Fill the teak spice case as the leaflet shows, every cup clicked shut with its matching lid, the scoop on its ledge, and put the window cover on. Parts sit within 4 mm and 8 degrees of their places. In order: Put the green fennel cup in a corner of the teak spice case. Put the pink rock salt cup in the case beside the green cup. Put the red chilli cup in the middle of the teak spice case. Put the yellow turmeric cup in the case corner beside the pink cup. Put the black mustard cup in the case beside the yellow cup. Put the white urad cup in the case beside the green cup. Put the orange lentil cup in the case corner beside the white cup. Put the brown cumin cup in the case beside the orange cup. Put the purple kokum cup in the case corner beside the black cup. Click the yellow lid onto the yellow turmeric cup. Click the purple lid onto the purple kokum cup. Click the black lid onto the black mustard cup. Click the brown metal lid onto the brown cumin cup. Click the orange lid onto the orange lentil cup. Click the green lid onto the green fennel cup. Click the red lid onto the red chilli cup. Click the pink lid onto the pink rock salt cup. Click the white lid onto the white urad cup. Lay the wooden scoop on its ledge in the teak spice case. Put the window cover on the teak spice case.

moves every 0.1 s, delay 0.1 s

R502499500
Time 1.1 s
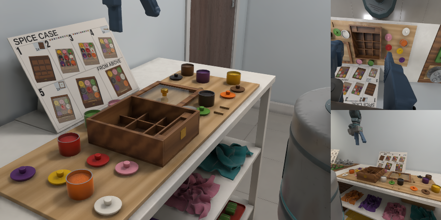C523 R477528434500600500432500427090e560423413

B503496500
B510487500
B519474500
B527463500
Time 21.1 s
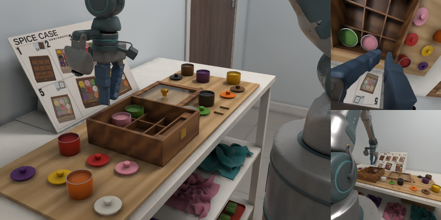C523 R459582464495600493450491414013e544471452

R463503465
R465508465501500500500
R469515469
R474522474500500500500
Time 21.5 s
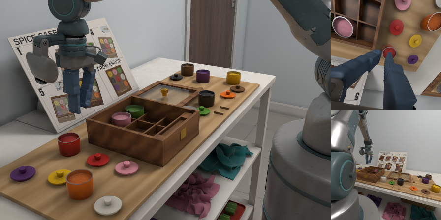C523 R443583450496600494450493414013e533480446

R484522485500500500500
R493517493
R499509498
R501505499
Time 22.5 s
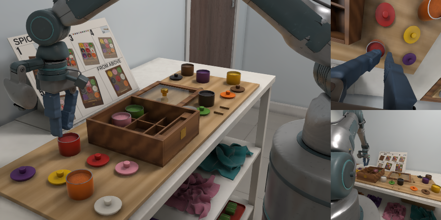C523 R435593442497600495450494414013e525489443

R501515498
R501523498
R501522499
R502515500
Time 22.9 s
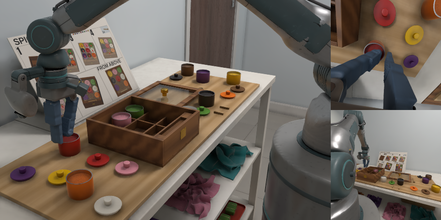C523 R435599442497600495450494414013e523491442

R502507500
R502503499500500500487
hold
hold
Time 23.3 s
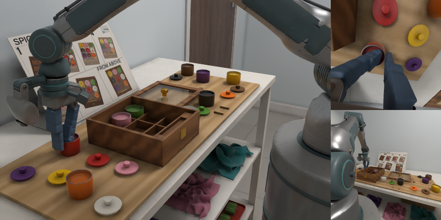C523 R435602442496600495450494414012e522493442

hold
hold
R502501501
R502499501
R502487501
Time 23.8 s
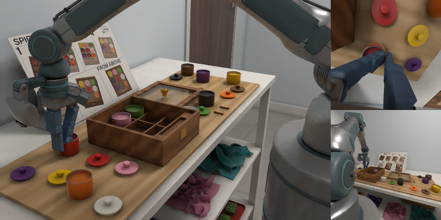C523 R435603441497600495450494414005e521493442

R502472501
R503453501500500500500
R507444502500500498500
R520450509501500496500
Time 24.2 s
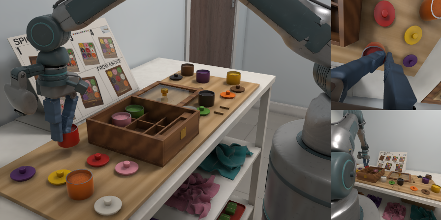C523 R436593442497600495450494414005e525489442

R536464516502500494500
R549481522501500493500
R555491525501500493500
R557499526502500492500
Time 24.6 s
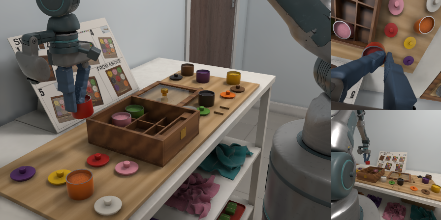C523 R448578447503600496449498414005e535479444

R556503525502500492500
R552511523502500493500
R547518522502500493500
R532522515501500494500
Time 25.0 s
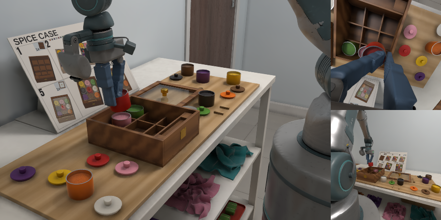C523 R469580458512599498449504414005e545470448

R516521508501500496500
R506514503
R503506501
R502500500500500500500
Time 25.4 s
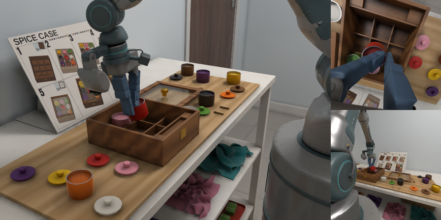C523 R478588462518598499450509414005e544471449

R502499500
R501499500
hold
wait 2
R502501501498500500500
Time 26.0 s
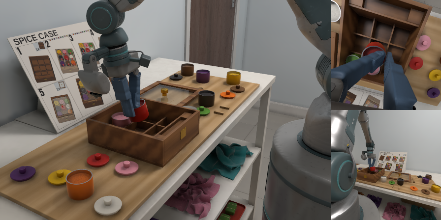C523 R478589462518598499450509414005e544471450

R503504501497500500500
R505509502
R506513501
R503512500
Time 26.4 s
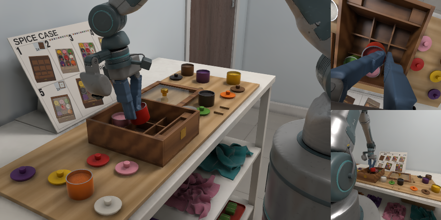C523 R479592462518598497450506414005e543472451

R498508499
R496505499
R496505499499500501500
R499506499499500504500
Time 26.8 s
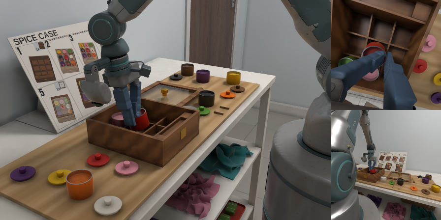C523 R478596462518598497450507414005e541474451

R503507500498500508500
R504505501498500510500
R504504501497500510500
R504503501497500511500
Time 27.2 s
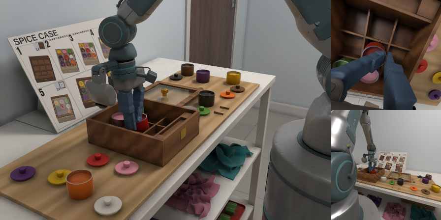C523 R478599462510599494449500414005e543473452

R504503501497500511514
R504501501499500507507
hold
hold
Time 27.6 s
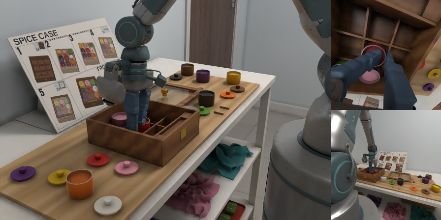C523 R479600463496599491450490414012e548469453

hold
hold
R502487499
R503473501
R511460510499497500500
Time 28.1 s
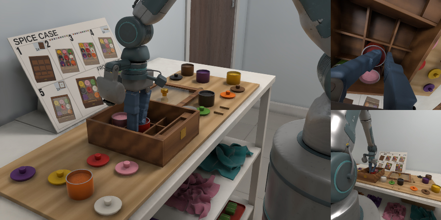C523 R479599463496600491450490414013e549469453

R520459523500494500500
R530470535500493500500
R536484542500493499500
R539494546500493499500
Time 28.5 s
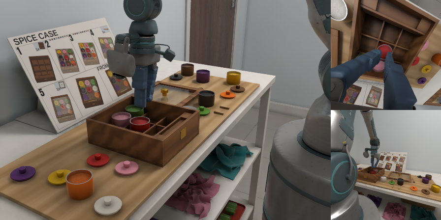C523 R484585469496599491455490411013e561462454

R538498546501492499500
R539500546502492499500
R539501546502492499500
R539500547501493500500
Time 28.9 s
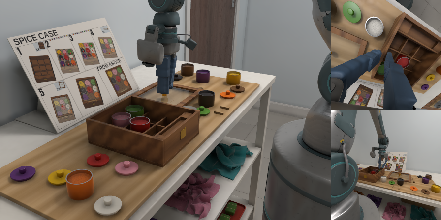C523 R501583489498600490466490406013e568460459

R539499547501493500500
R540499547501493499500
R540500546501493499500
R539500547501493499500
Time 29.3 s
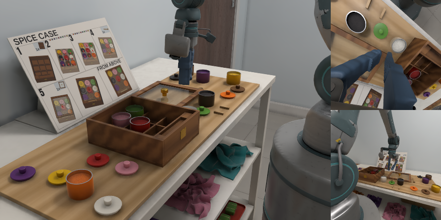C523 R516583509498600491476490403013e574459466

R539500547502492499500
R539500548502492499500
R539500547501493499500
R539499547501493499500
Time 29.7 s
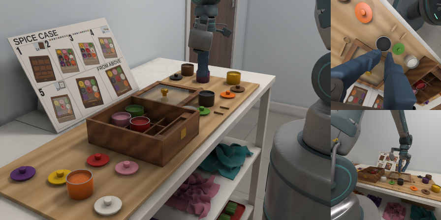C523 R530583526499600491485491402013e578461474

R539499547502492500500
R538499547502492500500
R537499547501493499500
R537500547501493499500
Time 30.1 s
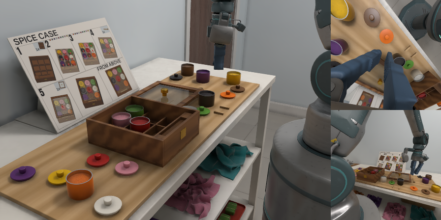C523 R547583548499600492497492400013e582464483

R538502546501493499500
R536508543502493499500
R532515537502493499500
R521520524501494500500
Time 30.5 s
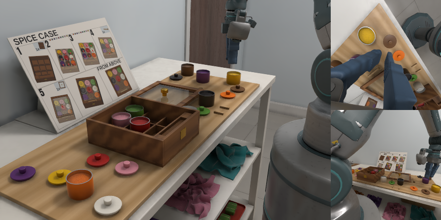C523 R562584567500600492507492401013e586469495

R511520512501496500500
R503514503
R501507500
hold
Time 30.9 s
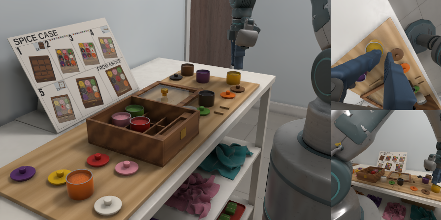C523 R568592574500600493513493401013e588474502

hold
R500499499
hold
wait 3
R499499497
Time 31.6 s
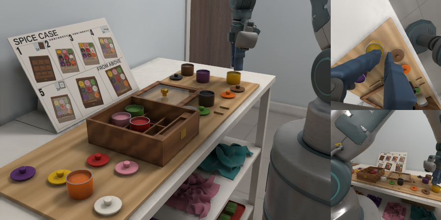C523 R568593574500600493513493401013e588475502

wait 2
R500498499
hold
R500500499
R499507500
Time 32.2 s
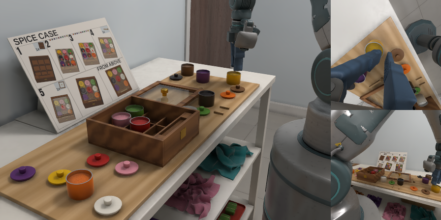C523 R568593574500600493513493401013e587474502

R498516500
R499522500
R500523499
R501515499
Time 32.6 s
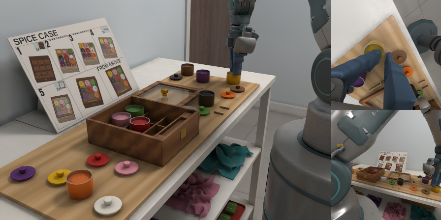C523 R567599574501600493513493401013e586477505

R500506498
R500503497500500500488
hold
hold
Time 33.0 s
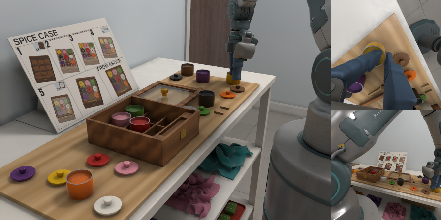C523 R567602574500600494513494401012e586478506

hold
hold
hold
R501499498
R500488498500499500500
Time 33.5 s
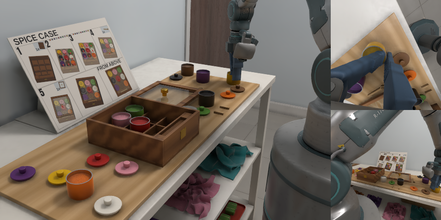C523 R567603574500600493513493401005e586479507

R498474495500497500500
R488463485500494500500
R478461473500492500500
R468470463500491499500
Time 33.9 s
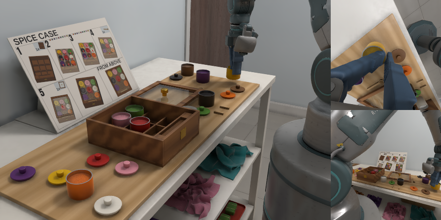C523 R567597573500600493515493401005e586474502

R464481458500490500500
R462490455500490500500
R461492455499491501500
R461494455499491501500
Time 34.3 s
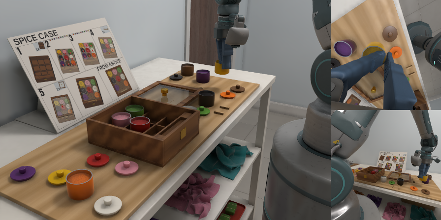C523 R552586556502600494530494405005e582467488

R461494455499491501500
R461494454500490500500
R461494454500490500500
R461494454499490501500
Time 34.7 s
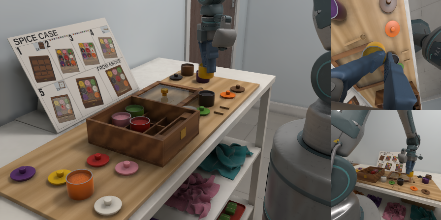C523 R536584537503600494543494410005e577463478

R461494454499491501500
R461494455499491501500
R461494456499490501500
R462494456499490501500
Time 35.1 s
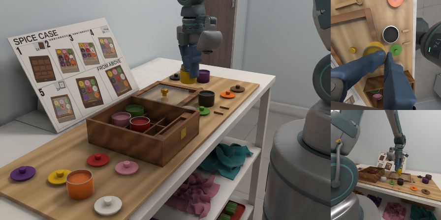C523 R520582519504600495555494416005e573461469

R462494456499491501500
R461494455499491500500
R461494455499490500500
R461494455500490501500
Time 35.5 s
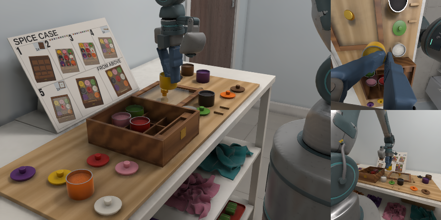C523 R505580501505600495565493425005e567461462

R461493455500491501500
R461493455499491501500
R461494455499490501500
R462495455499490501500
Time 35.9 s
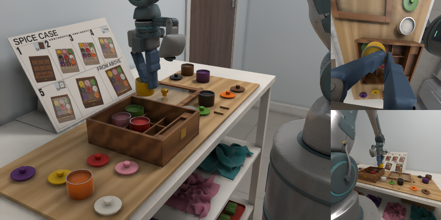C523 R489578482506600496575493434005e560463456

R463498456499491501500
R466511461499491501500
R472524468499491501500
R484528481499494501500
